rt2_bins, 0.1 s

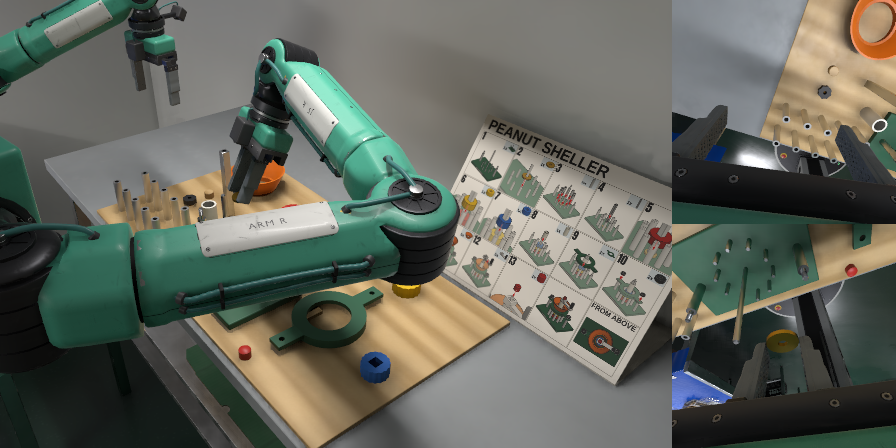R 481 -90 224, -41 15 -90, -35 -94 0, 31. L 622 334 238, 0 0 -100, 0 -100 0, 110. Camera -71 -777 723, 63 55 -54, 66 -75 1

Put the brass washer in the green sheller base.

0 128 130 128 128 128 128 190 128 128 128 128 128 128 0
